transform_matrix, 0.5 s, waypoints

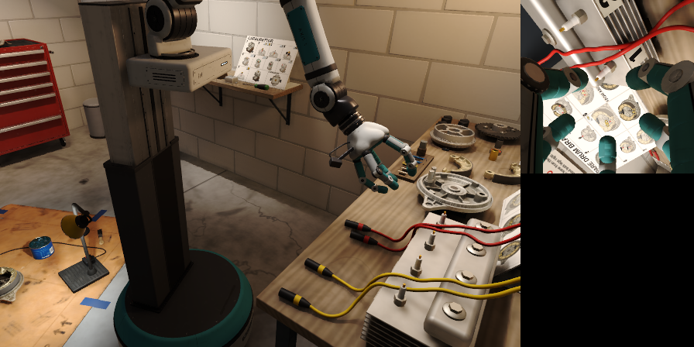R 733 -201 196, 74 -24 -63, 27 96 -5, 64, tips 0 -40 146, 38 -12 147, 24 32 147, -23 33 147, -38 -12 146. Base. Camera 628 -977 586, -25 84 -48, 96 29 2
matrix: -0.622 0.268 0.736 0.733 0.133 0.962 -0.239 -0.201 -0.772 -0.051 -0.634 0.196; gripper: 0.064; thumb: 0.000 -0.040 0.146; index: 0.038 -0.012 0.147; middle: 0.024 0.032 0.147; ring: -0.023 0.033 0.147; little: -0.038 -0.012 0.146
base: 0.000 0.000 0.000

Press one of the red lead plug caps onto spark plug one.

matrix: -0.936 0.198 0.290 0.661 0.178 0.980 -0.092 -0.182 -0.302 -0.035 -0.953 0.130; index: 0.038 -0.013 0.147
